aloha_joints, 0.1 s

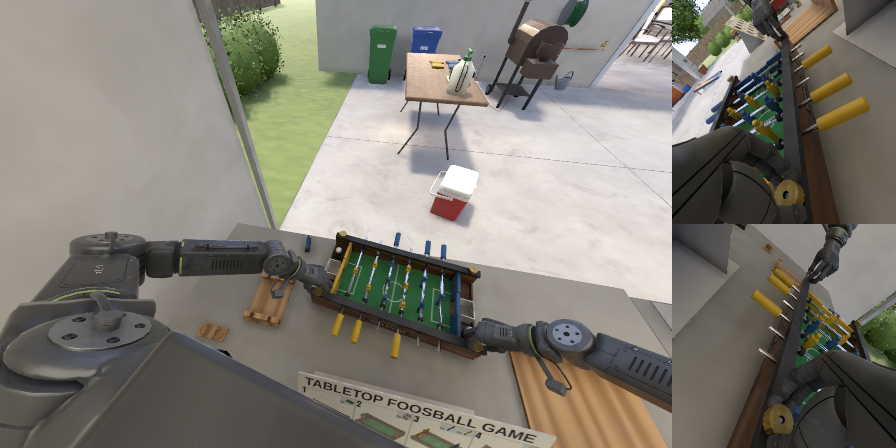R joints 76 63 -123 96 130 -28 -85, 398 -261 99, 0 -1 -100, 15 99 -1, 16, tips 7 24 104, 22 51 105, 5 54 105, -8 34 49, -18 33 44. L joints 37 63 -77 109 72 -31 -27, 384 189 101, 0 0 -100, -41 91 0, 17, tips 13 -25 104, 20 -54 105, 5 -56 105, -8 -36 47, -18 -35 43. Torso joints 859. Base. Camera 124 28 747, 62 24 -75, 36 -93 0
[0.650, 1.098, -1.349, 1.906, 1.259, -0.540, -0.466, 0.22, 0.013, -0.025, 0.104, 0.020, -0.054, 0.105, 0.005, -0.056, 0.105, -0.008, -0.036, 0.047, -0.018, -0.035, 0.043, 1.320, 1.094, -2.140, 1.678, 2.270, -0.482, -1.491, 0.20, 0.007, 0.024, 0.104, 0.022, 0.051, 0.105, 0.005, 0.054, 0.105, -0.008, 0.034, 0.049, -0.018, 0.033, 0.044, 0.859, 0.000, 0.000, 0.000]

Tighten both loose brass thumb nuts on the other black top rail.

[0.651, 1.097, -1.349, 1.904, 1.260, -0.541, -0.466, 0.03, 0.014, -0.038, 0.100, 0.019, -0.047, 0.103, 0.005, -0.049, 0.103, -0.008, -0.036, 0.047, -0.018, -0.035, 0.043, 1.319, 1.112, -2.145, 1.705, 2.249, -0.412, -1.416, 0.02, 0.016, 0.037, 0.100, 0.019, 0.044, 0.103, 0.005, 0.046, 0.102, -0.008, 0.035, 0.047, -0.018, 0.034, 0.044, 0.859, 0.000, 0.000, 0.000]
